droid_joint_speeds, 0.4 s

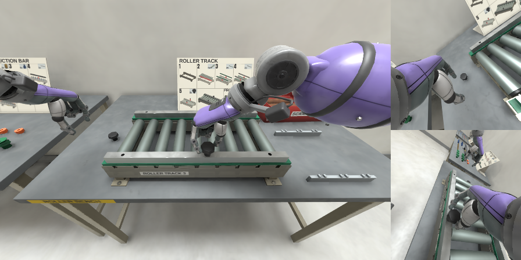R joints 127 46 -80 118 99 -62 -3, 448 -32 951, 0 0 -100, 26 96 0, 13, tips -4 26 124, 33 64 125, 6 44 70, -10 41 62. L joints 116 79 -65 110 75 -75 32, 527 358 967, 0 0 -100, -100 -1 0, 33, tips 15 -13 124, 15 -80 126, 6 -43 74, -10 -40 66. Torso joints 312. Base. Head 0 39. Camera 202 0 1204, 78 0 -63, 0 -100 0

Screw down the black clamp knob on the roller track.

[0.00, 0.00, 0.00, 0.00, 0.00, 0.00, 0.00, 1.00, 0.024, 0.012, 0.000, -0.014, -0.016, -0.003, 0.000, 0.000, 0.000, 0.000, 0.000, 0.000, 0.00, 0.00, 0.00, 0.00, 0.00, 0.00, 0.00, 0.65, 0.000, 0.000, 0.000, 0.000, 0.000, 0.000, 0.000, 0.000, 0.000, 0.000, 0.000, 0.000, 0.000, 0.000, 0.000, 0.000, 0.00, 0.00]
